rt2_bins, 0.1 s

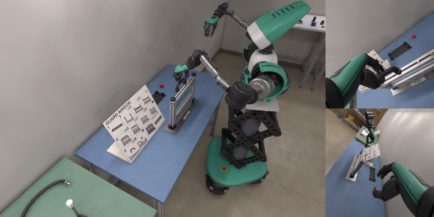R 371 -350 1213, 14 22 -97, 51 82 26, 44, tips 15 17 124, 23 76 126, 6 76 125, -10 40 66, -21 39 60. L 488 160 1110, 0 0 -100, -97 25 0, 10, tips 15 -32 124, 24 -57 125, 6 -58 125, -10 -42 56, -22 -42 51. Base. Camera 330 1205 1791, 19 -73 -65, -97 -25 -1

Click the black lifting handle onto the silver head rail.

0 128 128 128 128 128 128 139 128 128 128 128 128 128 128 128 128 128 128 128 128 128 128 126 112 122 128 128 128 255 128 128 128 128 128 128 128 128 128 128 128 128 128 128 128 128 128 128
